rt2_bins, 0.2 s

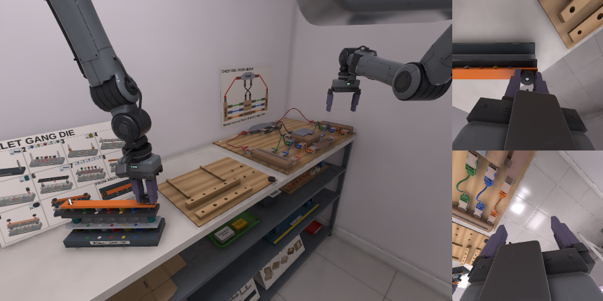R 590 -188 258, 0 0 -100, 0 -100 0, 94. L 75 501 135, 0 0 -100, -12 -99 0, 29. Base. Camera -407 239 490, 91 8 -40, 8 -100 -2

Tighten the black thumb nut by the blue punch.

0 128 128 128 128 128 128 0 128 128 128 128 128 47 193 128 128 128
